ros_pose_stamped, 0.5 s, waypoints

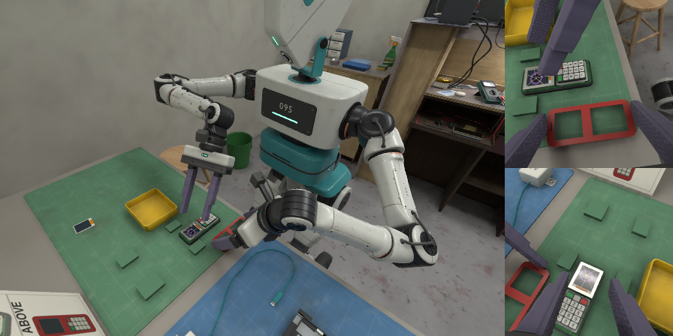R 511 11 58, 56 24 -79, 38 -93 -1, 54. L 455 99 19, 5 -64 -77, -100 -7 0, 113. Base. Camera 726 409 538, -58 -54 -61, -70 71 4
right_pose: {position: {x: 0.5108, y: 0.0107, z: 0.0579}, orientation: {x: -0.929, y: -0.180, z: -0.317, w: 0.067}}
right_gripper: {position: 0.0543}
left_pose: {position: {x: 0.4554, y: 0.0990, z: 0.0191}, orientation: {x: 0.689, y: -0.639, z: 0.250, w: 0.233}}
left_gripper: {position: 0.1126}
base: {forward: 0.0000, left: 0.0000, turn_left: 0.000}

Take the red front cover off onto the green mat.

right_pose: {position: {x: 0.5335, y: 0.0234, z: 0.0466}, orientation: {x: -0.950, y: -0.041, z: -0.308, w: 0.014}}
left_pose: {position: {x: 0.4553, y: 0.0985, z: 0.0174}, orientation: {x: 0.690, y: -0.636, z: 0.252, w: 0.234}}
left_gripper: {position: 0.1026}
base: {forward: -0.0007, left: 0.0003, turn_left: 0.001}
